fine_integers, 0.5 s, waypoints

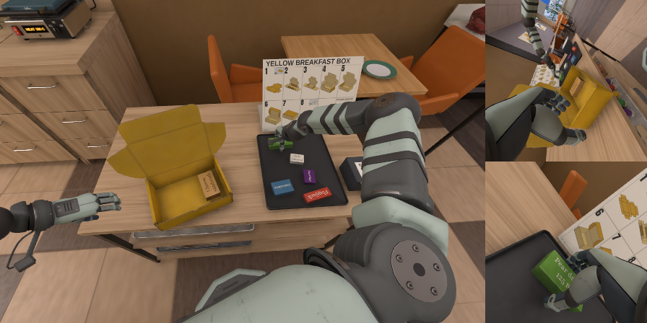R 563 -414 764, 0 0 -100, 95 -32 0, 63, tips 12 1 105, 18 77 106, 3 77 106, -11 77 102. L 450 219 913, 26 -16 -95, 0 99 -17, 48, tips 13 -9 105, 18 -69 105, 3 -70 105, -10 -70 102. Base. Head -25 55. Camera 120 -31 1430, 52 -24 -82, -42 -91 0
56314,-41399,76391,-25552,-18270,-19,6319,1243,125,10477,1763,7689,10553,315,7719,10550,-1057,7744,10230,44965,21940,91337,-350,28693,-2457,4833,1260,-858,10486,1762,-6945,10523,326,-6955,10518,-1028,-6998,10190,0,0,0,-4349,9602

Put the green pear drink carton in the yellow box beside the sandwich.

56393,-41415,76377,-25550,-18272,-21,4289,1249,1192,10479,1761,6564,10553,316,6493,10552,-1055,6512,10230,44977,21923,91329,-350,28695,-2468,4829,1268,-832,10485,1758,-6966,10523,330,-6969,10517,-1024,-7005,10185,-2,4,0,-4346,9603
